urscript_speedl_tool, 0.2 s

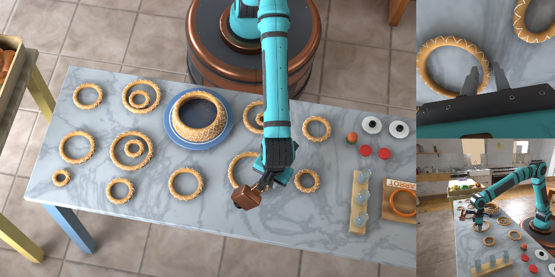R 183 1600 619, 0 100 0, 86 0 -52, 30. Camera 1620, -1 90 43, 100 1 0

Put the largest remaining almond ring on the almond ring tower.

speedl(in_tool([0.000, 0.000, 0.021, 0.00, 0.00, 0.00]), a=5)
rq_move(186)
